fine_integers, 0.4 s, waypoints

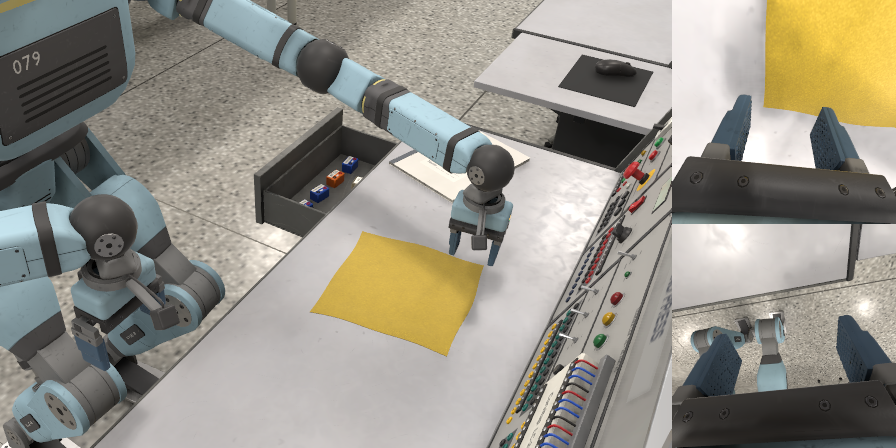R 538 -312 322, 0 0 -100, 0 -100 0, 94. L 828 237 206, 0 0 -100, -99 -13 0, 59. Camera 1088 -754 1021, -38 69 -61, 86 50 3
53774,-31183,32230,-31416,0,2,9400,82756,23722,20611,23562,-20724,1,5900

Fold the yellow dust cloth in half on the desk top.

53792,-31170,32201,-31416,-1,1,9400,82866,24136,17137,23562,-20724,3,5900
